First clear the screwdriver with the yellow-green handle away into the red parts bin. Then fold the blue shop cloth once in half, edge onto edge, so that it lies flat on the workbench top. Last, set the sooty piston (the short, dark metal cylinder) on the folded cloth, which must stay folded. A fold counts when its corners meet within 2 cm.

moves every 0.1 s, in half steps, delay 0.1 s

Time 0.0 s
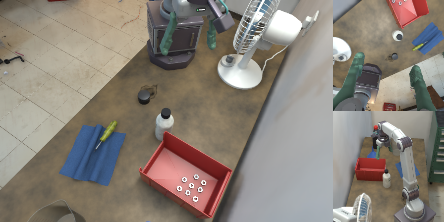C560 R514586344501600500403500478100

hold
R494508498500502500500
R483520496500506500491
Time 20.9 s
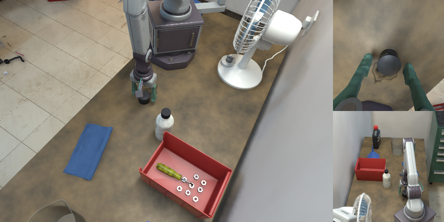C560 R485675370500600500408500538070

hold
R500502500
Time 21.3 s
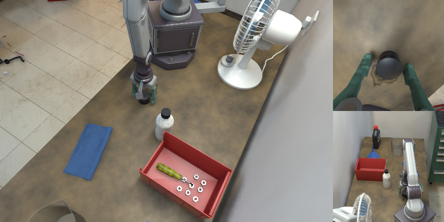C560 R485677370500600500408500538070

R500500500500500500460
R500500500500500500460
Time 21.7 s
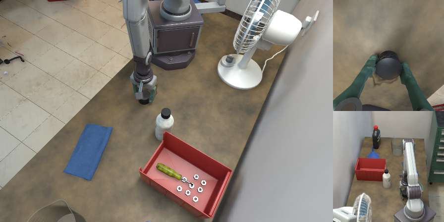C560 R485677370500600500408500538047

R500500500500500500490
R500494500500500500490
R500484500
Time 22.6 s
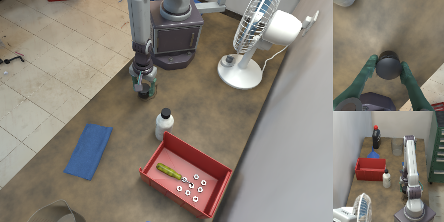C560 R485665369500600500408500538047

R500498500
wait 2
R489500488500502500500
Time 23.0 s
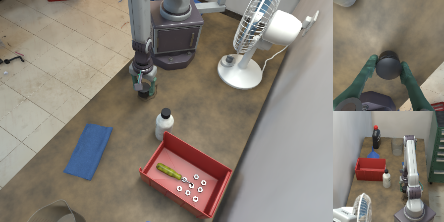C560 R485665370500600500408500538047

R475500472
R457500450500504500500
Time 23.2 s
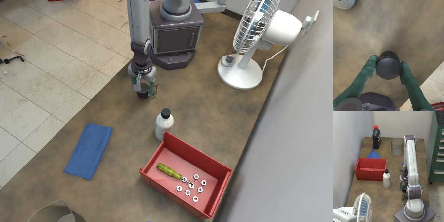C560 R483665368500600500408500539047

R439500429500506500500
R428500414500508500500
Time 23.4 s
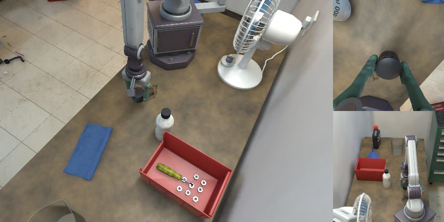C560 R480665364500600500408500540047

R424500409499508502500
R423500410499506502500
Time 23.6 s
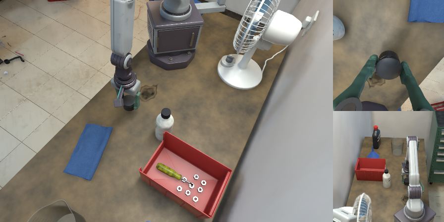C560 R470665352501600501410500543047

R426500413499506502500
R431502419499506502500
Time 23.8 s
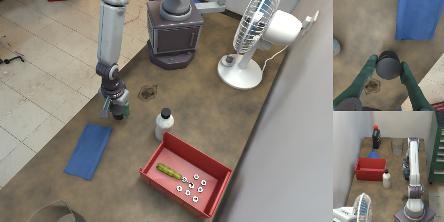C560 R462665342501600501411500545047

R435502424498506503500
R443502431498506503500
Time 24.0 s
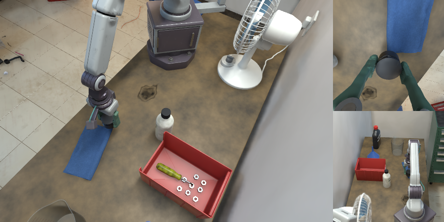C560 R455665334501600501412500547047

R450508441499506502500
R456512447
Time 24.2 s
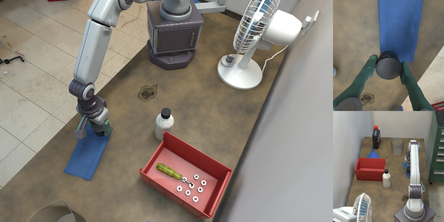C560 R449665327500600501413500549047

R462520453497504501500
R469530463
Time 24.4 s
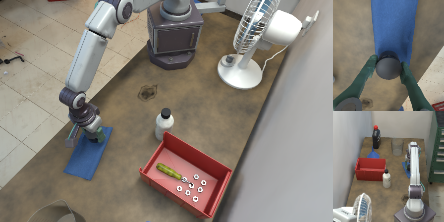C560 R444667321500600501413500550047

R480536475
R492536487
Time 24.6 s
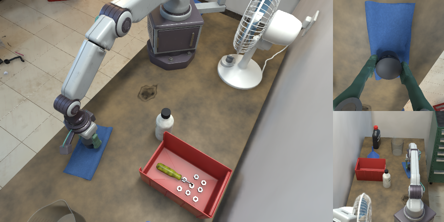C560 R442670318500600500414500551047

R496530495
R498518499
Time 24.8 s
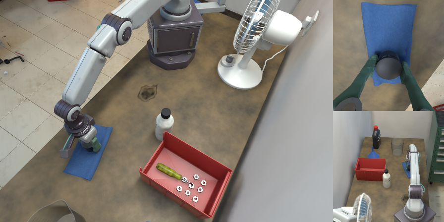C560 R441675317500600500414500551047

R498508499
hold
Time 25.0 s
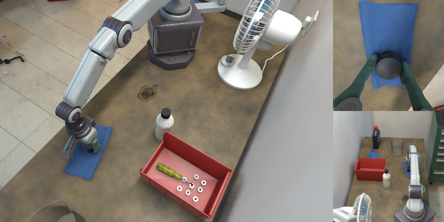C560 R441676317500600500414500551047

hold
hold
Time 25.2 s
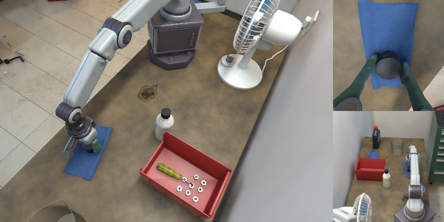C560 R441676317500600500414500551047

R501500498500502500523
hold
hold
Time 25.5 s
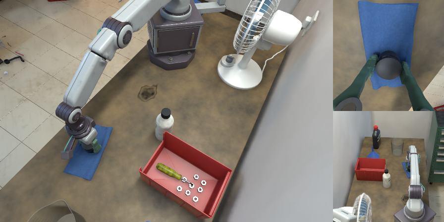C560 R441676317500600500414500551047

hold
hold
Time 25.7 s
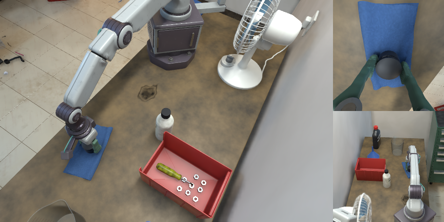C560 R441676317500600500414500552047

hold
hold
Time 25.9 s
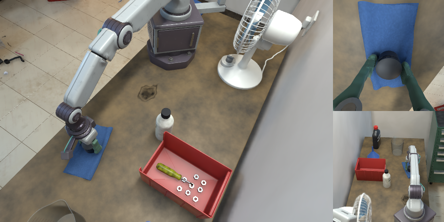C560 R441676317500600500414500552059

hold
R499494502
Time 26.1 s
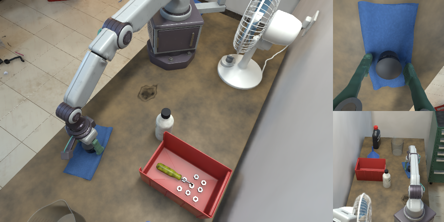C560 R441676317500600500414500552070

R499484502
R502466501
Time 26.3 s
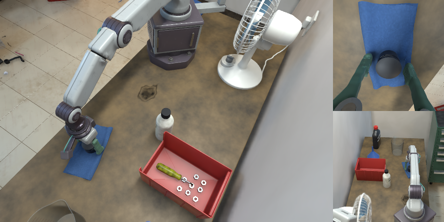C560 R441675317500600500414500552070

R503444502
R506426509
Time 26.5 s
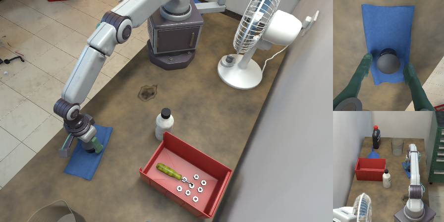C560 R441671317500600499414500552070

R512416522
R518414534
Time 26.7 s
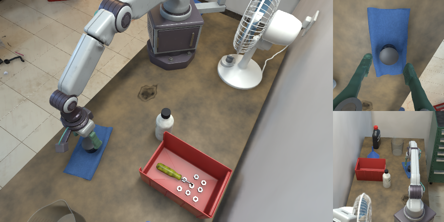C560 R442662318500600499414500552070

R524416540
R524430540
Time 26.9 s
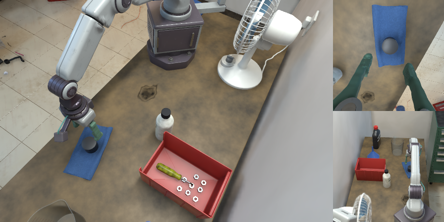C560 R444653322500600499414500552070

R519452529
R511474517
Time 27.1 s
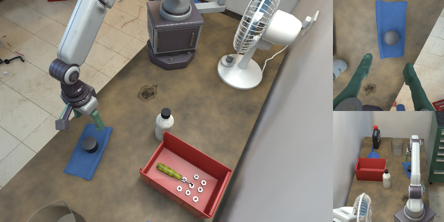C560 R446646326500600499414500552070

R503490507
hold
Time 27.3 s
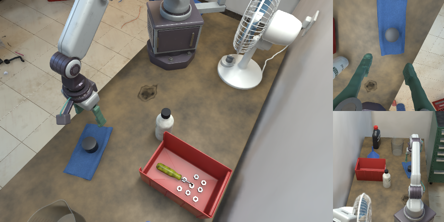C560 R447644328500600499414500552070

hold
hold
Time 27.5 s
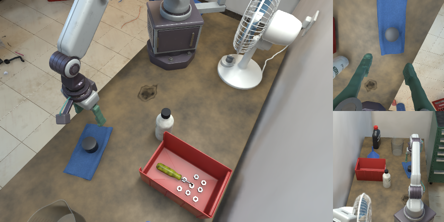C560 R447644328500600500414500552070

hold
hold
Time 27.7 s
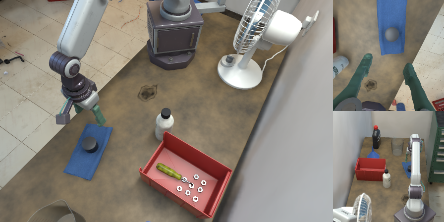C560 R447644328500600500414500552070

hold
hold
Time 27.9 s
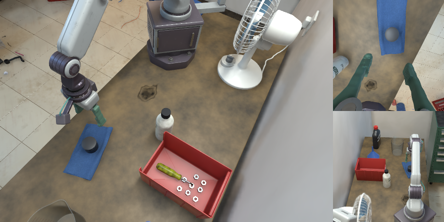C560 R447644328500600500414500552070

hold
hold
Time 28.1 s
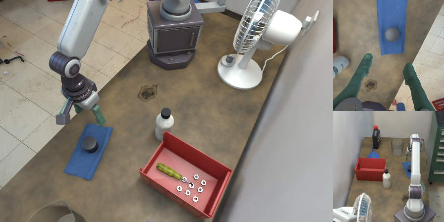C560 R447644328500600500414500552070

hold
hold
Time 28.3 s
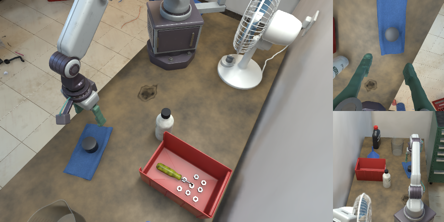C560 R447644328500600500414500552070

done
